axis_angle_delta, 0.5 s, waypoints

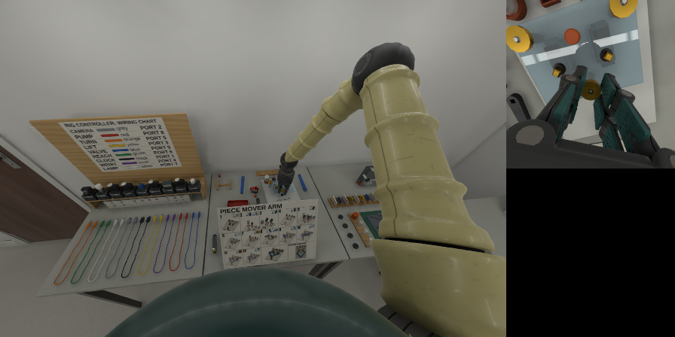R 724 -237 69, 0 0 -100, -48 -88 0, 21. Base. Head -5 45. Camera 131 -8 853, 70 -6 -71, -9 -100 0

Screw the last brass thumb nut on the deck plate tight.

position: 0.0 -0.2 0.0; rotation: -0.01 0.00 -1.00 49.3; gripper: 1.6
base: 0.0 0.0 0.0
head: 0.0 -0.3
